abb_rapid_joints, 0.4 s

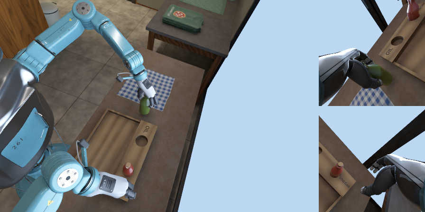R joints 110 34 -75 104 68 -94 66, 560 -130 212, 0 0 -100, 100 0 0, 62, tips 15 8 125, 21 85 125, 4 86 125. L joints -35 125 38 102 104 -35 12, 569 294 112, 0 0 -100, -90 43 0, 48, tips 15 -12 124, 21 -76 125, 3 -75 125. Torso joints 230. Base. Camera 618 -215 827, 2 58 -82, 97 18 15
T_ROB_R: MoveAbsJ [110.3,34.3,-74.7,104.0,67.5,-94.1,65.7], vmax, fine, tool0;
T_ROB_R: g_MoveTo 61.9;
T_ROB_R: Set_thumb [15.1,8.4,124.6];
T_ROB_R: Set_index [21.0,85.3,125.3];
T_ROB_R: Set_middle [4.2,85.5,125.4];
T_ROB_L: MoveAbsJ [-34.8,125.2,37.5,102.3,103.8,-35.5,11.8], vmax, fine, tool0;
T_ROB_L: g_MoveTo 48.1;
T_ROB_L: Set_thumb [15.4,-12.4,124.4];
T_ROB_L: Set_index [21.3,-75.6,125.0];
T_ROB_L: Set_middle [3.4,-75.5,125.2];
Set_torso [230.3];
Set_base [0.0,0.0,0.0];

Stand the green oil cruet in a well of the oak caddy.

T_ROB_R: MoveAbsJ [110.2,34.4,-74.7,104.0,67.5,-94.1,65.7], vmax, fine, tool0;
T_ROB_R: g_MoveTo 62.4;
T_ROB_R: Set_thumb [15.2,8.9,124.5];
T_ROB_R: Set_index [21.1,85.2,125.3];
T_ROB_R: Set_middle [4.2,85.2,125.4];
T_ROB_L: MoveAbsJ [-32.1,127.6,39.8,101.4,107.0,-39.3,12.3], vmax, fine, tool0;
T_ROB_L: g_MoveTo 33.5;
T_ROB_L: Set_thumb [17.1,-37.5,120.4];
T_ROB_L: Set_index [20.5,-60.2,122.0];
T_ROB_L: Set_middle [3.9,-66.3,123.0];
